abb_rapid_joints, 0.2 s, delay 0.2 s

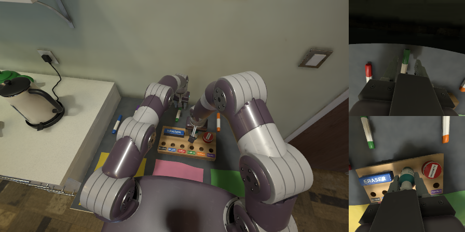R joints -27 29 31 97 -18 14 43, 431 -23 899, 17 0 -98, 1 -100 0, 39. L joints -11 80 -2 47 0 50 6, 632 77 844, 9 -1 -100, -9 -100 1, 46. Torso joints 745. Base. Head 10 55. Camera 15 12 1610, 57 10 -82, 17 -99 0
T_ROB_R: MoveAbsJ [-26.5,28.9,31.2,97.1,-17.7,14.2,42.5], vmax, fine, tool0;
T_ROB_R: g_MoveTo 39.2;
T_ROB_L: MoveAbsJ [-11.3,80.2,-2.2,46.7,-0.3,50.2,6.1], vmax, fine, tool0;
T_ROB_L: g_MoveTo 45.9;
Set_torso [744.9];
Set_base [0.0,0.0,0.0];
Set_head [9.5,54.7];

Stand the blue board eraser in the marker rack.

T_ROB_R: MoveAbsJ [-26.5,30.1,32.3,96.0,-19.1,13.2,44.0], vmax, fine, tool0;
T_ROB_R: g_MoveTo 0.0;
T_ROB_L: MoveAbsJ [-11.3,80.2,-2.2,46.6,-0.3,50.2,6.1], vmax, fine, tool0;
Set_base [-0.1,0.0,0.0];
